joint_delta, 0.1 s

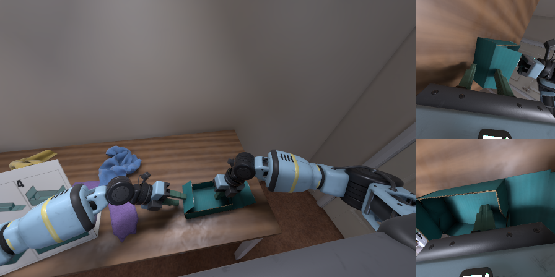R joints 76 40 -80 106 72 -63 60, 424 -97 15, -1 40 -92, 2 -92 -40, 0. L joints 72 46 -79 108 91 -41 46, 416 56 56, 1 -76 -65, 2 -65 76, 42. Torso joints 448. Base. Camera 170 -14 588, 73 -12 -68, -17 -99 0

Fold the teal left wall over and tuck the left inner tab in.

R492494494486494506495505 L550464472513419457618500 T499 B500500500
